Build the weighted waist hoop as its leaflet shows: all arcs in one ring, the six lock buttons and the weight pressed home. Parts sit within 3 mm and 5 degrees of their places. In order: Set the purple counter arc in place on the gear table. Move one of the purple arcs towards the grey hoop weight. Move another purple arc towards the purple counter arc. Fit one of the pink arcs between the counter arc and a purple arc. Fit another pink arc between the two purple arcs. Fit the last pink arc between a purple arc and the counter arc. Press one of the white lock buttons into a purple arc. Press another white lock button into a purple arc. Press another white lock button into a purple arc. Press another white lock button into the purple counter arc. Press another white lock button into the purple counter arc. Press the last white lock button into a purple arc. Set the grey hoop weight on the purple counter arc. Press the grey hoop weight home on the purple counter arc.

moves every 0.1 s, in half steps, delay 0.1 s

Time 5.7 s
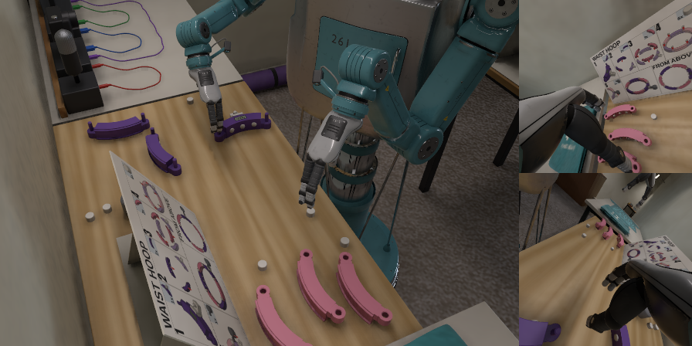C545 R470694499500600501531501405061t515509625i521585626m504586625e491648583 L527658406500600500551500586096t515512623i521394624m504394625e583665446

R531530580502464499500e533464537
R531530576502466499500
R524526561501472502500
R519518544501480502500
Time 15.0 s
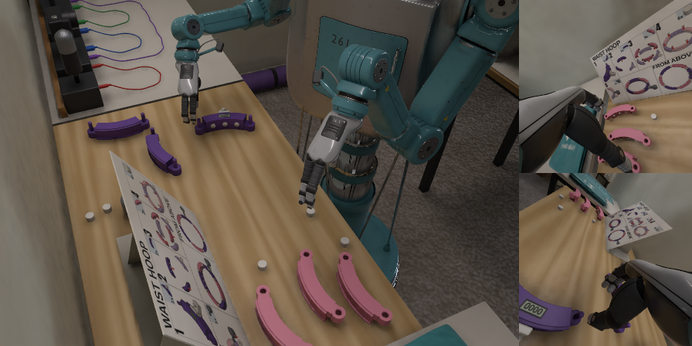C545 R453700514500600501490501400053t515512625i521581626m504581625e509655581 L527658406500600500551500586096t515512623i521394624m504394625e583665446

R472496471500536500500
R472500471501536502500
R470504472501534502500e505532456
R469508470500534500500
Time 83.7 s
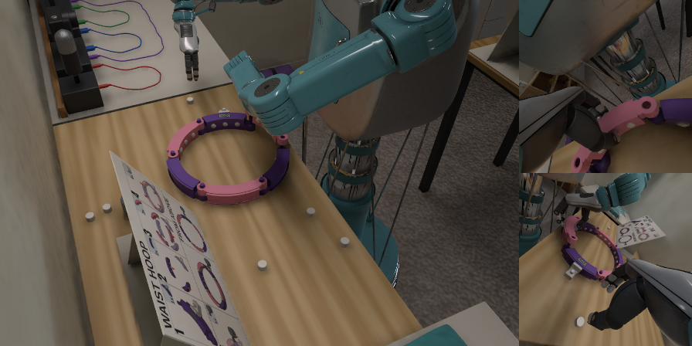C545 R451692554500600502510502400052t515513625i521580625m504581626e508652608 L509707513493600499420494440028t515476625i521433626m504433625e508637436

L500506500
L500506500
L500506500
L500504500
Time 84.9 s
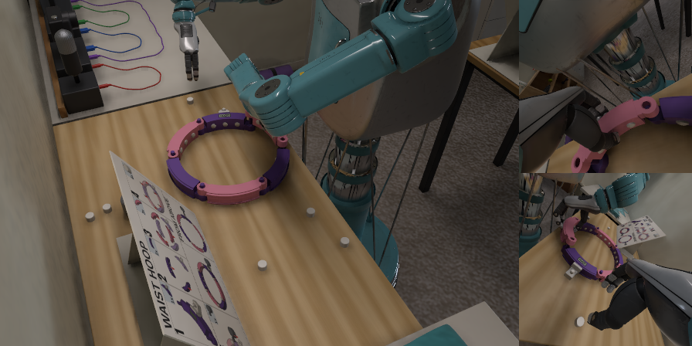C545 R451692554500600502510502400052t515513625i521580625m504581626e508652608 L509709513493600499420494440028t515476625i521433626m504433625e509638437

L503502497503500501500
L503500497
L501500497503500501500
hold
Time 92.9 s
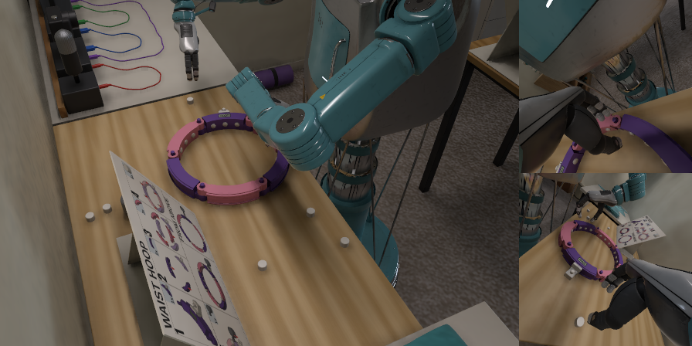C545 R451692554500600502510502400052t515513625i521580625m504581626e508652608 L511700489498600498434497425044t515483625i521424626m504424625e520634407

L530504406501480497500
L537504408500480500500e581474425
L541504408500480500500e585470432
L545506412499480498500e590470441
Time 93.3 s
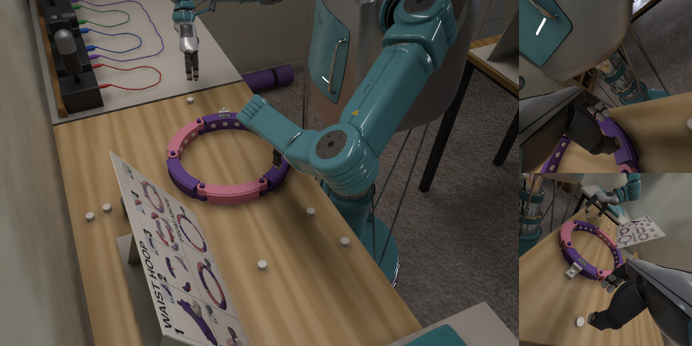C545 R451692554500600502510501400052t515513625i521580625m504581626e508652608 L517701466500600499447499415044t515483625i521424626m504424625e536630390

L550510416499480498500e593472450
L552514422500480500500e592472459
L548520429500482500500e582474469
L534534451499488498500
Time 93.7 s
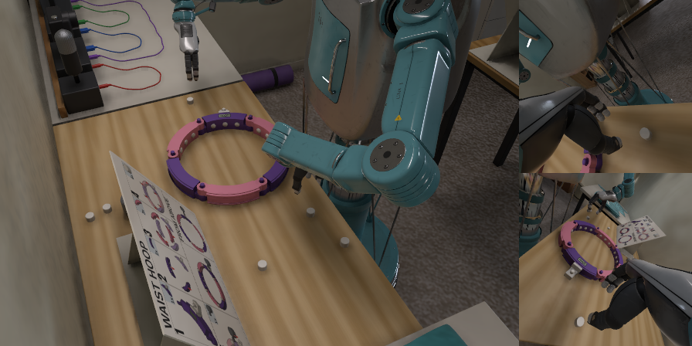C545 R451692554500600502510502400052t515513625i521580625m504581626e508652608 L527703448500600500460500408044t515483625i521424626m504424625e555624378

L519542475499494498500
L506538492
L499526498
L500514500
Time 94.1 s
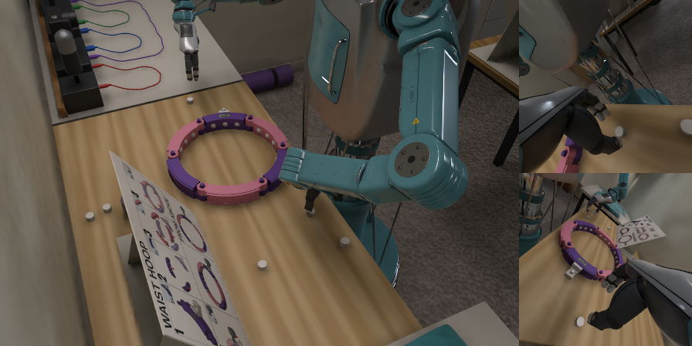C545 R451692554500600502510502400052t515513625i521580625m504581626e508652608 L532710441501600500466500406044t515483625i521424626m504424625e562624377

L500506500
hold
hold
hold
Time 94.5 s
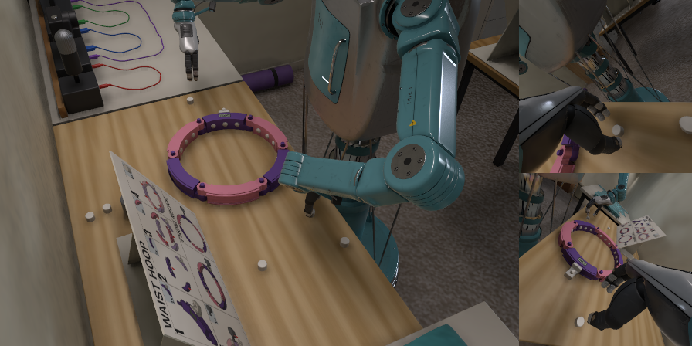C545 R451692554500600502510502400052t515513625i521580625m504581626e508652608 L532712441501600499466500406044t515483625i521424626m504424625e561625378

L500506500t500495500i500505500m500504501
L502514499
L502522499t500499500i500502500m500501500
L500526500t500492499i500506499m500503499
L501524502t500499500i500501500
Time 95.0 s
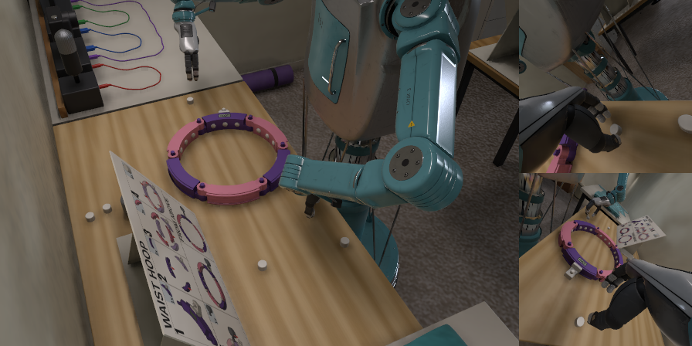C545 R451692554500600502510502400052t515513625i521580625m504581626e508652608 L532715441501600499466500406036t516479625i521428626m504427626e561626378

L501518502m500502500
L502512499
L500508500
L500504500
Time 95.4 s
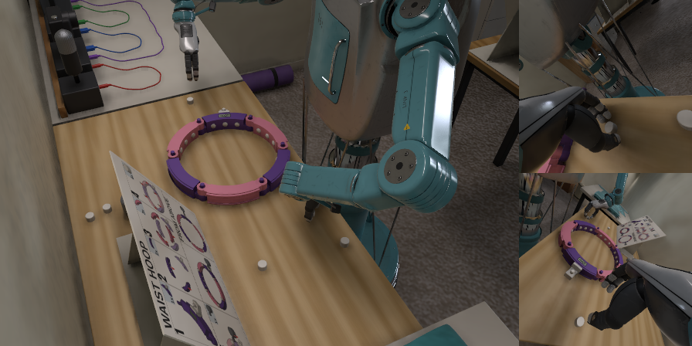C545 R451692554500600502510502400052t515513625i521580625m504581626e508652608 L532719441501600499466500406033t515477624i521429626m504429625e560628379

hold
hold
Lt500494500i500507500m500506500
Lt500489500m500511500
Lt500493500i500507500m500507500
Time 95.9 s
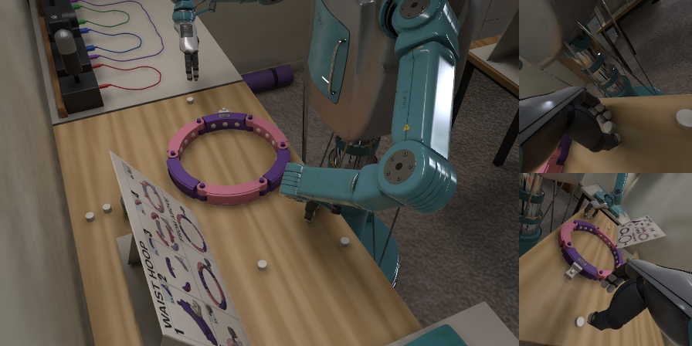C545 R451692554500600502510502400052t515513625i521580625m504581626e508652608 L532719441501600499466500406028t516475625i521432626m504431625e560629379

Lt500495500i500506500m500505500
Lt500497499i500504499m500501499
Lt501490496i500508497m500504498
Lt501483494i500510496m500505498
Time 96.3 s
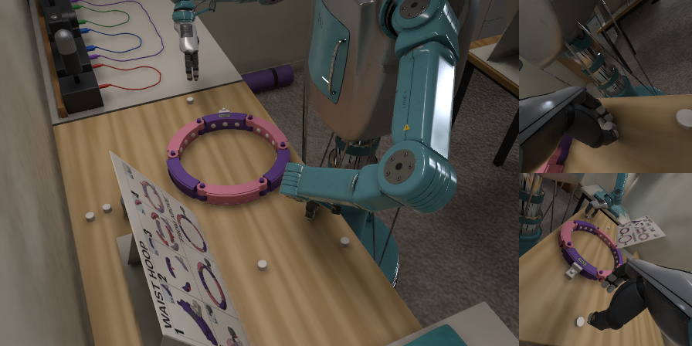C545 R451692554500600502510502400052t515513625i521580625m504581626e508652608 L532719441501600499466500406016t516469625i521439626m504437625e560629379

Lm500505498
Li499510497m500506498
Lt501485495
Lt501484495m500507498
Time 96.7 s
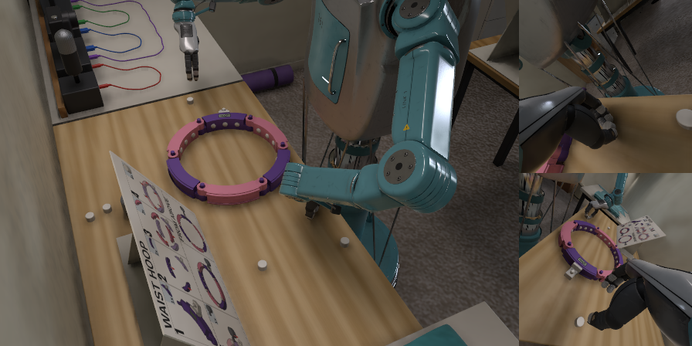C545 R451692554500600502510502400052t515513625i521580625m504581626e508652608 L532719441501600499466500406013t515467623i521440625m504438625e560629379

Lt502483495i500511496
hold
L500498500m500507497
L500480500
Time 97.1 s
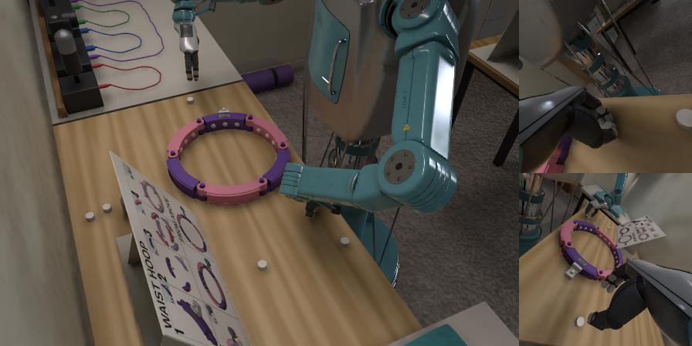C545 R451692554500600502510502400052t515513625i521580625m504581626e508652608 L532719441501600499466500406013t516467624i522440625m504438625e560629379

L499460498t501486495i499509497m500506497
L497434503t501487496i499508497
L494422515m501505498
L487436542500504500500t500487496
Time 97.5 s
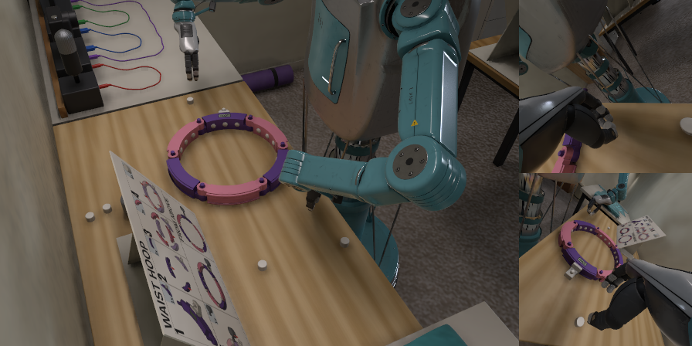C545 R451692554500600502510502400052t515513625i521580625m504581626e508652608 L532709442501600499466500406013t516467624i521440625m504439625e562625377

L479462570500508500500e446508514
L474484587500508500500
L473496591500508500500
L476502592502508499500
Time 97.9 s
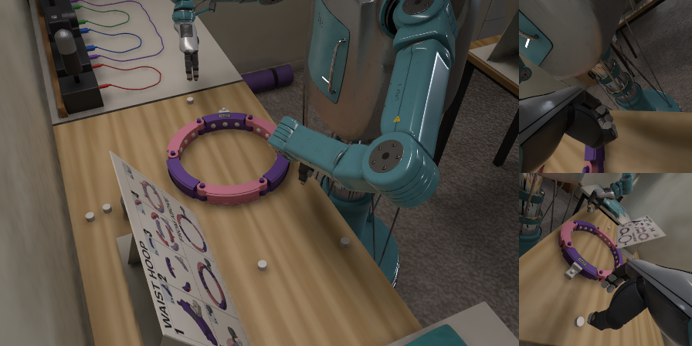C545 R451692554500600502510502400052t515513625i521580625m504581626e508652608 L528702454500600499462499408013t516468624i521440625m504438625e553626380

L476502592502508499500
L474500593500508500500
L471498592501510502500e423526567
L471500590501510502500e426520571
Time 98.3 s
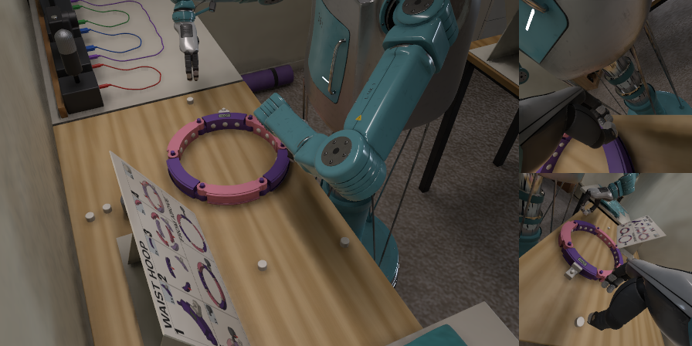C545 R451692554500600502510502400052t515513625i521580625m504581626e508652608 L522702476501600499455499410013t516468624i521440625m504438625e537634391

L473502585500508500500
L480508568500506500500
L487512549503504501500
L495516525
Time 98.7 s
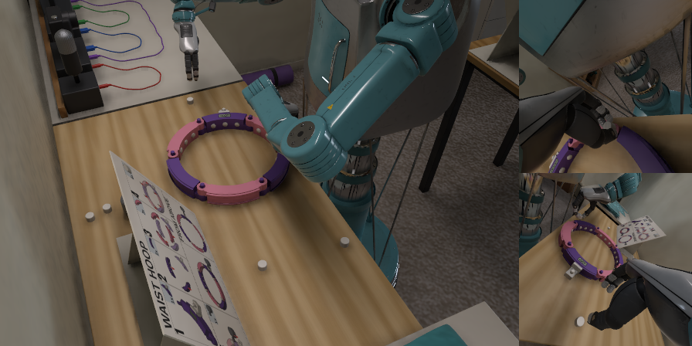C545 R451692554500600502510502400052t515513625i521580625m504581626e508652608 L517703492501600499450499413013t515467624i521440625m504438625e523638406

L500514506
L500510500500500500500
hold
L500502500
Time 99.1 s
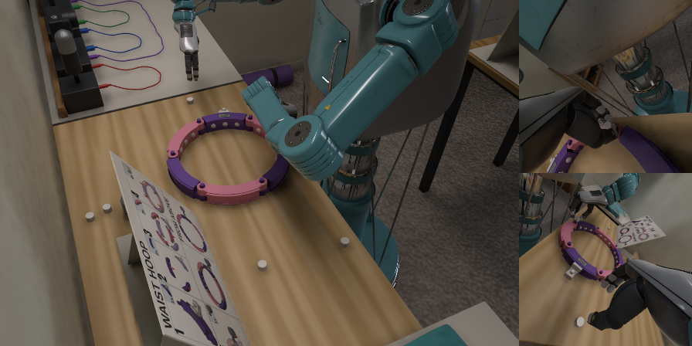C545 R451692554500600502510502400052t515513625i521580625m504581626e508652608 L517705494501600499450500413013t515468624i521440625m504438625e523640409

hold
hold
hold
L501502502501500504500
L501506502503500508500
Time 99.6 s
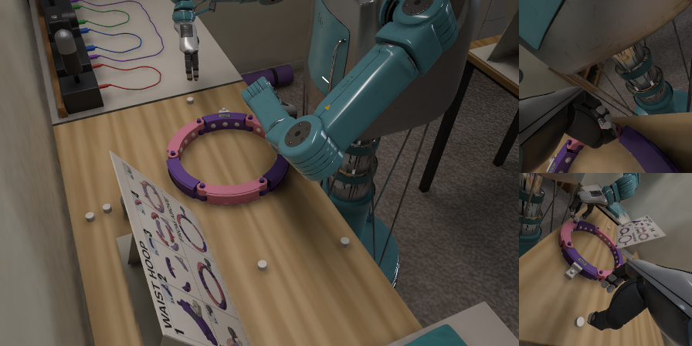C545 R451692554500600502510502400052t515513625i521580625m504581626e508652608 L517706494500600500450500413013t515468624i521440625m504438625e523640409

L501506502501500508500
L500504500
L501504502501500502500
L501506502
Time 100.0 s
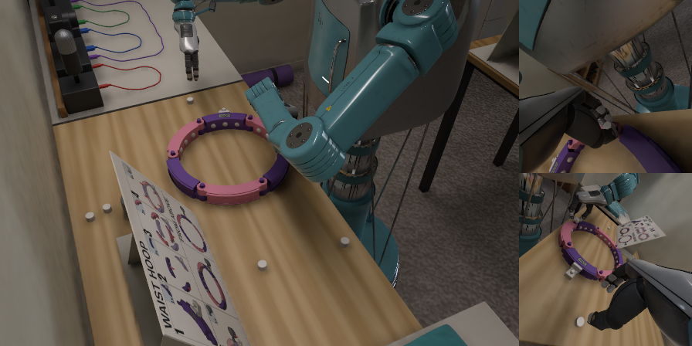C545 R451692554500600502510502400052t515513625i521580625m504581626e508652608 L517707494496600500450498413013t515468624i521440625m504438625e523641409

L500508500
L500508500
L500508500
L499508498t501486496m500506498
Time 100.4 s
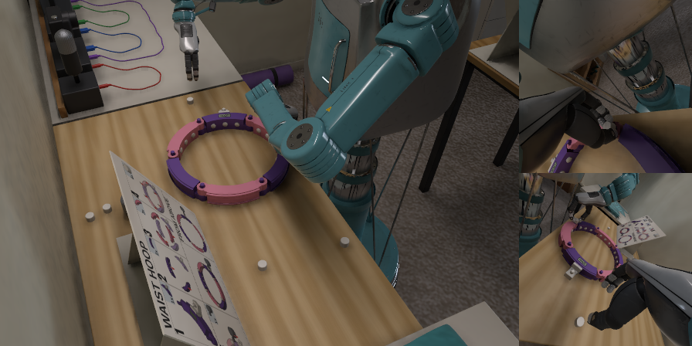C545 R451692554500600502510502400052t515513625i521580625m504581626e508652608 L517708495496600501450498413013t515468624i521440625m504438625e524641409

L499510498t502485495
L500510500m500506497
L500504500
hold
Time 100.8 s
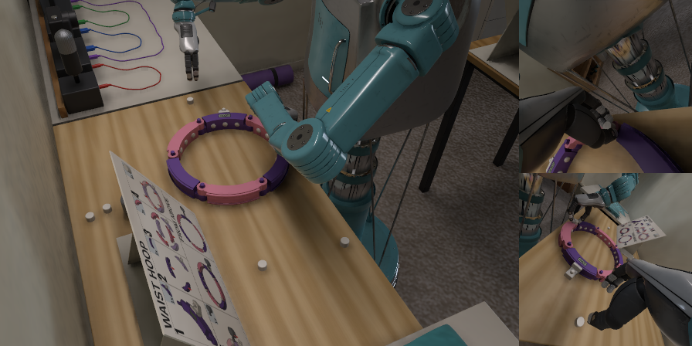C545 R451692554500600502510502400052t515513625i521580625m504581626e508652608 L517709494496600501450498413013t516468624i521440625m504439625e524642409

L500502500
Lt501483494i499509497m501507498
Li499510497
Lt501482494
Lt501483494m500507497
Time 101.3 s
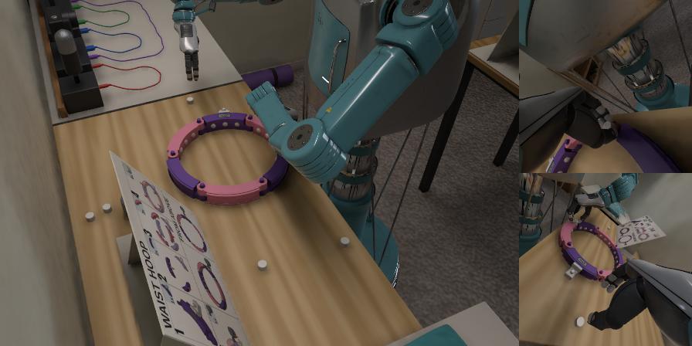C545 R451692554500600502510502400052t515513625i521580625m504581626e508652608 L517709494496600501450498413013t516467624i521440625m505439625e524642409

L500504500
L500506500t501485495i500508497m500506497
L500506500
L500508500t500486495
L500510500t500485495
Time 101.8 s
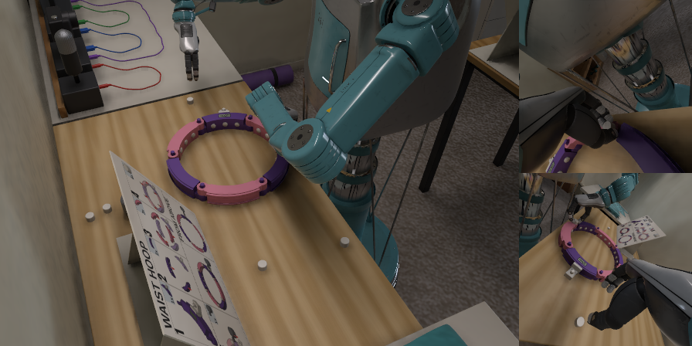C545 R451692554500600502510502400052t515513625i521580625m504581626e508652608 L517710495496600501450498413013t516468624i521441625m504439624e524642409

L499510498t501483494i499509497
L499512498t501481494m500506498
Li499510497
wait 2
L500508500
L500504500
L500500500
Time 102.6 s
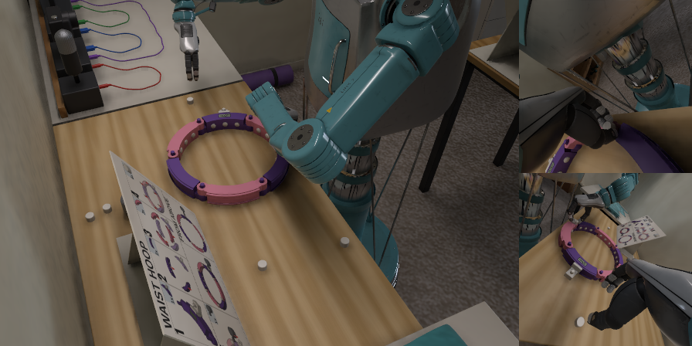C545 R451692554500600502510502400052t515513625i521580625m504581626e508652608 L517710495496600501450498413013t516468624i521441625m504439624e524642409

L500496500
L500494500t501483494i499509497
Lt500484495i499508497
L500496500t500485495
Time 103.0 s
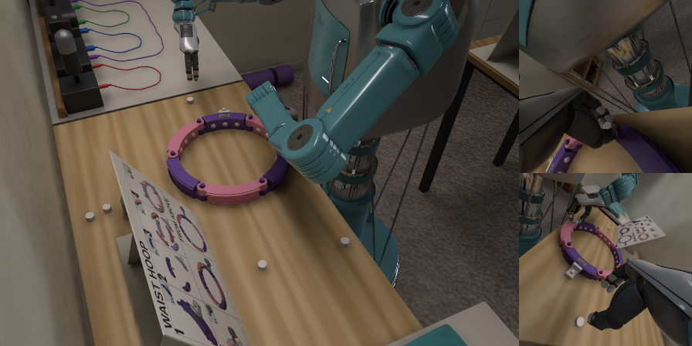C545 R451692554500600502510502400052t515513625i521580625m504581626e508652608 L517709494496600500450498413013t516467624i521440625m504439625e524642409

Lt500486496i500507498m500506498
hold
Lt500487496m501505498
Li500507498
Lt500489496i500506498
Lt500490497i500505498m500505498
L500500500m500504498
L498502501t500489497i499505498
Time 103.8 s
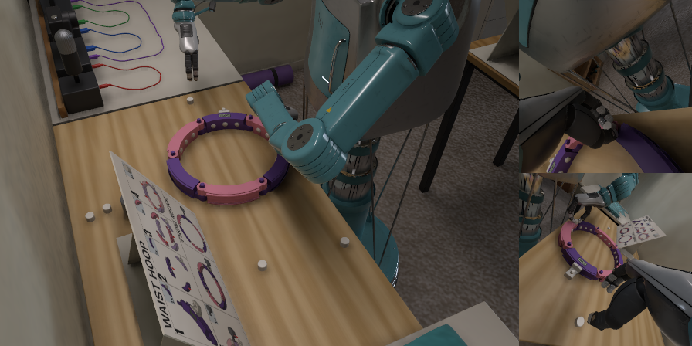C545 R451692554500600502510502400052t515513625i521580625m504581626e508652608 L517709494496600501450498413014t516468624i521440625m505438625e524642409

L498504501t500487496i499506498m500505498
Lt500485495i499508497
L500502500t500484495m500506498
Li500509497m500507497
Lt501483494
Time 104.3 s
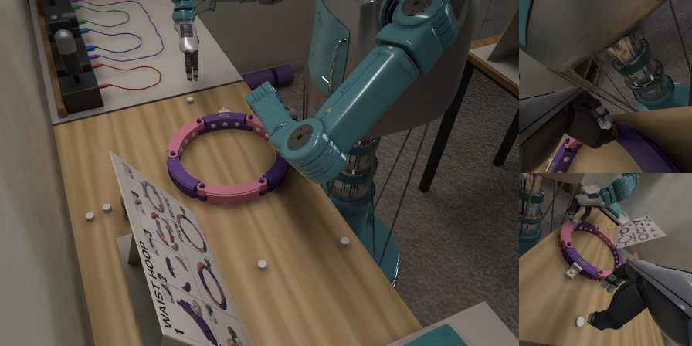C545 R451692554500600502510502400052t515513625i521580625m504581626e508652608 L517710494496600501450498413013t516467624i521440625m504439625e524642409

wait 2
Lt500492498i499505499m500504499
Lt500501500i499500500m500501500
Li500499500m500499500
Lt500501500i500498500m500498500
Lt500501500i501498500m500497500
Lt500502500i500498500m500497500
Lt500502500m500498500
Li500498500
Lt500501500i500498500
Li500498500
Lt500501500i500498500m500499500
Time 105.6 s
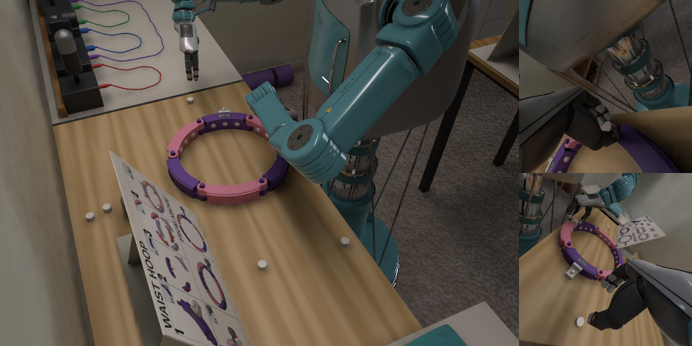C545 R451692554500600502510502400052t515513625i521580625m504581626e508652608 L517710494496600501450498413022t516472624i521435625m504434625e524642409

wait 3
L499490498499500496500
L497478499498500494500
L496476499498500494500
L497480499500500494500
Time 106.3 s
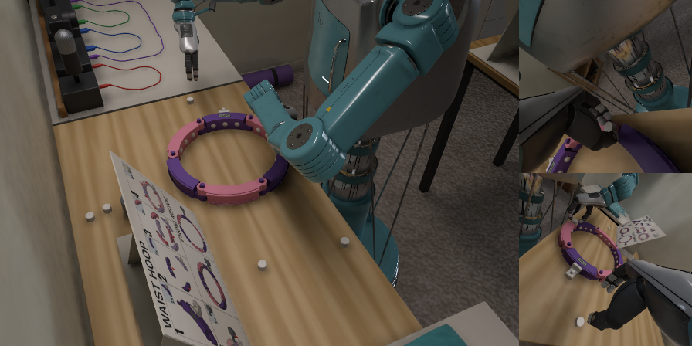C545 R451692554500600502510502400052t515513625i521580625m504581626e508652608 L517708494497600500450498413023t515472624i521434625m504434625e523641409

hold
L500496500
hold
hold
Lt500496500i500504500m500505500
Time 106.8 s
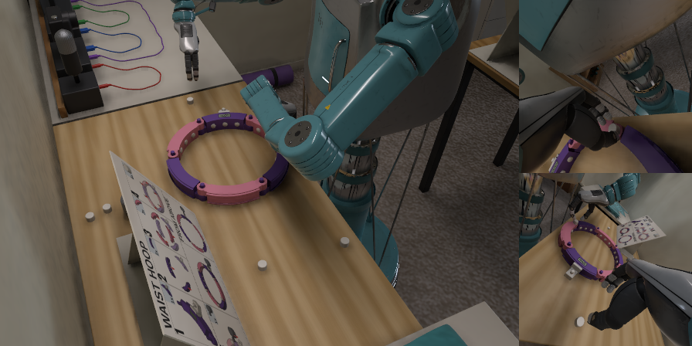C545 R451692554500600502510502400052t515513625i521580625m504581626e508652608 L516705494500600500450500413023t515472624i521434625m504434625e523640409

hold
Lt500496500i500504500
Lt500496500i500504500m500505500
Li500504500m500505500
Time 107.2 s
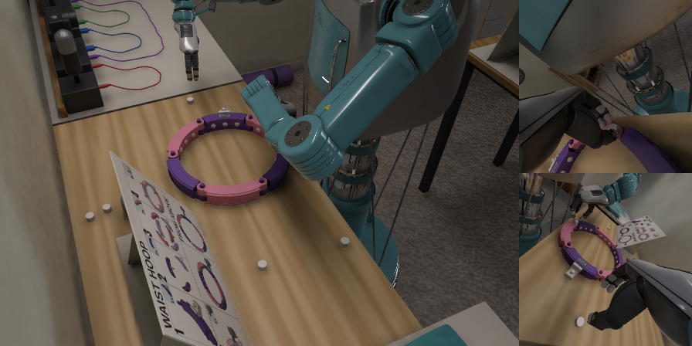C545 R451692554500600502510502400052t515513625i521580625m504581626e508652608 L516705494500600500450500413015t516468624i521438625m504438625e523640409

Lt499497500i500505500m500505500
Lt499497500i500505500m500505500
Lt500496500i500505500m500505500
Lt500496500i500505500m500505500
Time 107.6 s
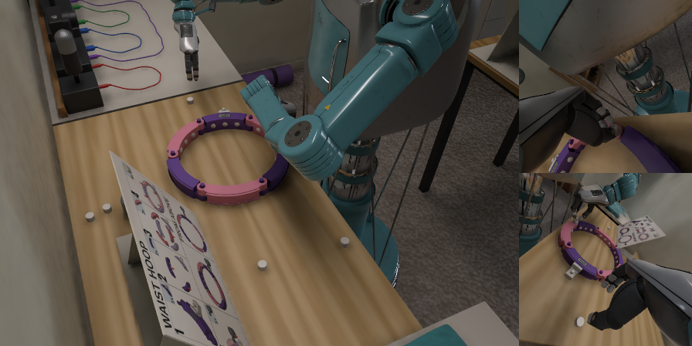C545 R451692554500600502510502400052t515513625i521580625m504581626e508652608 L516705494500600500450500413006t515465624i521443625m504444625e523640409

Lt500496500i500505500m500504500
Lt500496500i500504500
Lt500496500
hold
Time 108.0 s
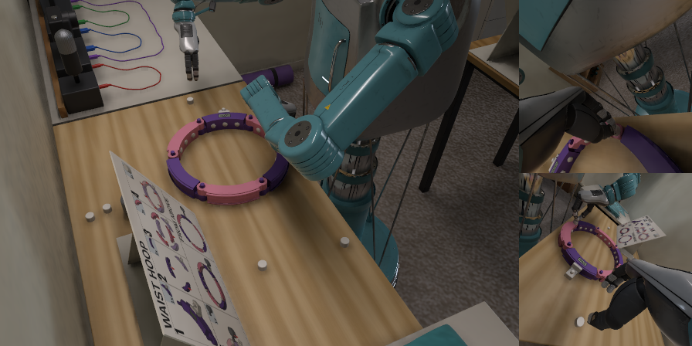C545 R451692554500600502510502400052t515513625i521580625m504581626e508652608 L516705494500600500450500413000t515460624i521448626m504449625e523640409

Lt500495498i499505498m501502499
Lt501488495i499510496m501505498
Lt501487495i499510496
Lt501496499i500504499m500501500
L498502501t501498500i499503499
L499504503t501499499i500502499
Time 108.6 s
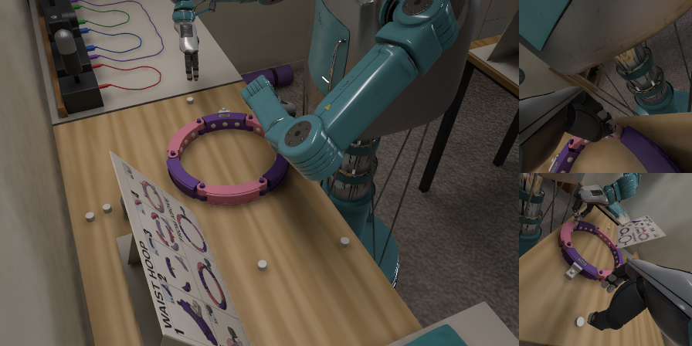C545 R451692554500600502510502400052t515513625i521580625m504581626e508652608 L516705494500600500450500413000t515458624i521450625m505451625e523640409

L499508504
L499510504i500502499
L501510502
L500510500
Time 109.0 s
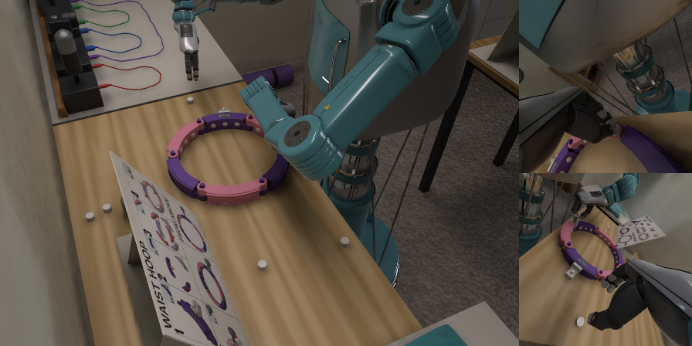C545 R451692554500600502510502400052t515513625i521580625m504581626e508652608 L516706495501600500450500414000t515460624i522450625m504451625e522641410

L499514498
L497516499t501489497i499505498m500501499
L497520499t502482494i499510496m500504498
L497522499t503479492i498512494m500505497
hold
L500524500
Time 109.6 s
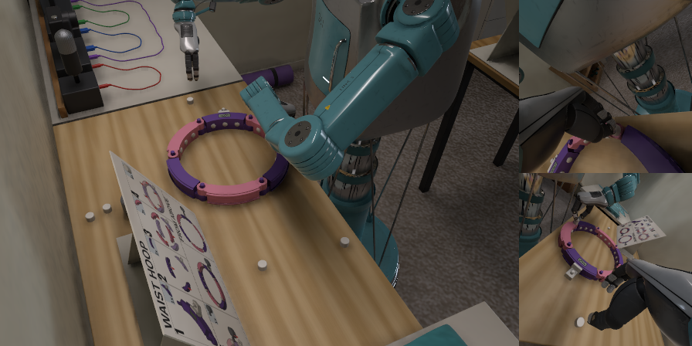C545 R451692554500600502510502400052t515513625i521580625m504581626e508652608 L516706495500600500450500414000t515459624i521451625m504453624e522641410

Li501512495
hold
hold
L498518501
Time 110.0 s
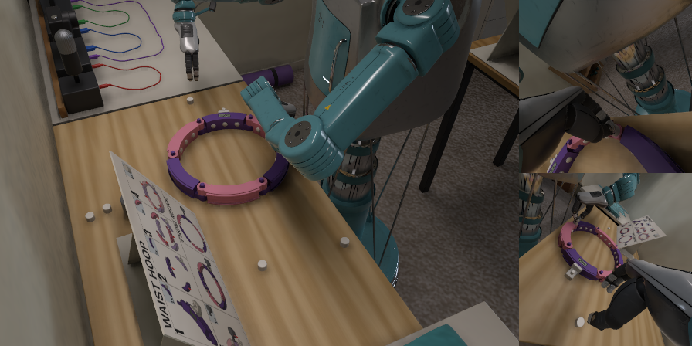C545 R451692554500600502510502400052t515513625i521580625m504581626e508652608 L516706495500600500450500413000t514459624i518451624m504453623e522641410

L499510498
L500504500500500500500
L498498501
L498494501
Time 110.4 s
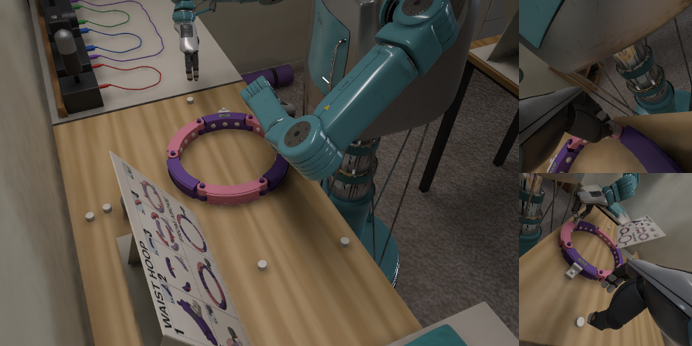C545 R451692554500600502510502400052t515513625i521580625m504581626e508652608 L516706495500600499450500413000t514459624i519451625m504453623e522641410

L499494498
Li501513494e496492499
L500498500
hold
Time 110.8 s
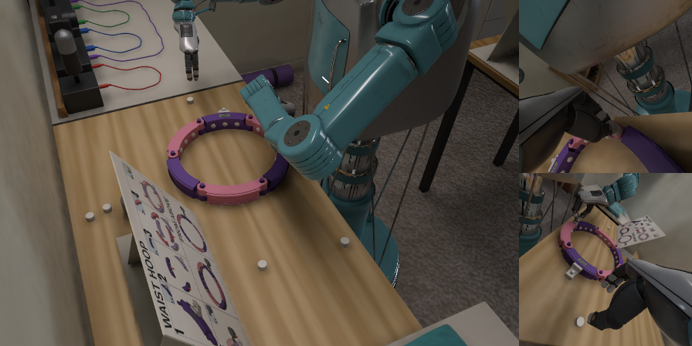C545 R451692554500600502510502400052t515513625i521580625m504581626e508652608 L516705495500600499450500413000t514458623i519450625m504453624e522640410

hold
hold
L505488490500498500500t503484494i500510496m500501499
L511480477500496500500t502499498i502497499m499490501
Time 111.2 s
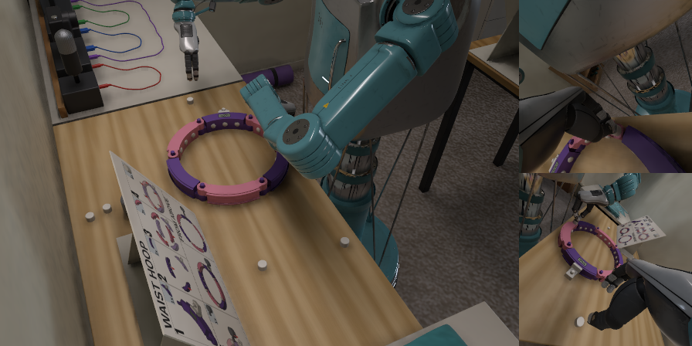C545 R451692554500600502510502400052t515513625i521580625m504581626e508652608 L516705495500600500450500413000t514458623i519450625m504453624e522640410

L522484453500490500500t501516500i502482501m500479503
L532496431500486500500t501522501i502478502m499478502
L538504418500484500500i501481501m501484501
L538504416500484500500i500491500
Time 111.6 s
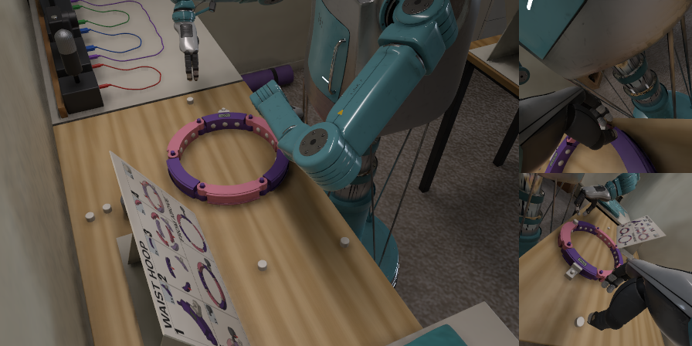C545 R451692554500600502510502400052t515513625i521580625m504581626e508652608 L521702483500600500457500410025t515472624i522433627m503433626e528637400

L538502416499484498500t500503500
L538500418499484498500
L538502418500484500500
L538504418500484500500i500501499
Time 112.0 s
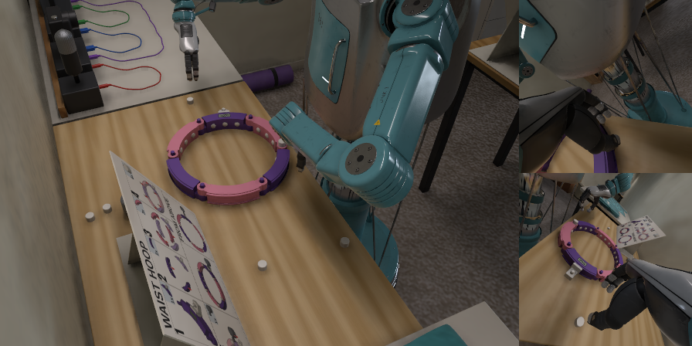C545 R451692554500600502510501400052t515513625i521580625m504581626e508652608 L529702466500600500468500405035t515478624i522428626m504428626e546632385

L538504418499484498500
L536504419499484498500
L536504419500484500500
L538506416500484500500
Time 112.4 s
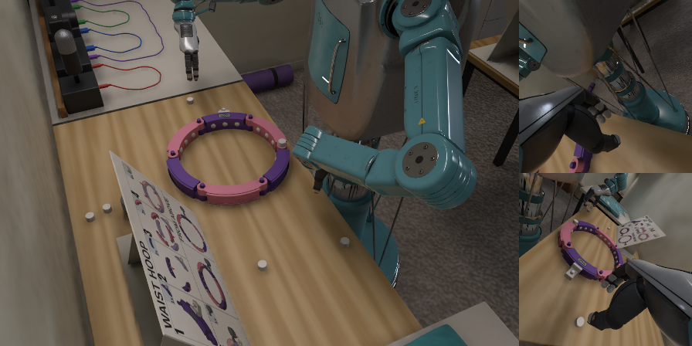C545 R451692554500600502510502400052t515513625i521580625m504581626e508652608 L537703449501600500480500402035t515478624i521429625m504428626e565623376

L538504416498484501500
L536502417497484499500
L536506419499484498500
L535514421500484500500
